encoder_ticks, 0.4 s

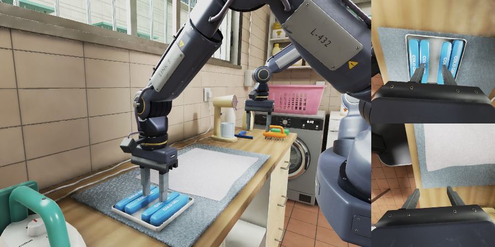R joints 36 25 36 112 -44 55 -64, 410 -273 125, 0 0 -100, 100 0 0, 70. L joints 17 45 9 88 -35 49 -78, 521 291 38, 0 0 -100, 100 -4 0, 44. Torso joints 524. Base. Camera 187 697 305, 51 -84 -17, -86 -52 1
2456,2333,2461,3323,1552,2676,1320,70,2237,2563,2150,3050,1646,2604,1155,44,524,0,0,2048

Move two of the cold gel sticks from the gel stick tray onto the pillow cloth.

2456,2333,2461,3323,1552,2676,1320,70,2245,2514,2141,3140,1636,2563,1171,67,524,0,0,2048
